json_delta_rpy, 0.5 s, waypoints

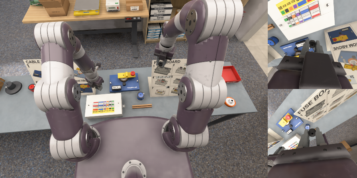R 458 -199 331, 0 0 -100, -45 -89 0, 25. L 419 199 168, 0 0 -100, 50 87 0, 23. Base. Camera 7 -5 906, 46 -4 -89, -8 -100 0

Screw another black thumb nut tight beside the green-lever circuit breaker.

{"right": {"position": {"x": 0.6, "y": 1.5, "z": -0.1}, "rotation": {"roll": 0.0, "pitch": 0.1, "yaw": 0.0}, "grip": 0.00}, "left": {"position": {"x": 0.6, "y": 1.5, "z": -0.6}, "grip": 0.01}, "base": {"forward": -75.0, "left": 100.1, "turn_left": -0.1}}
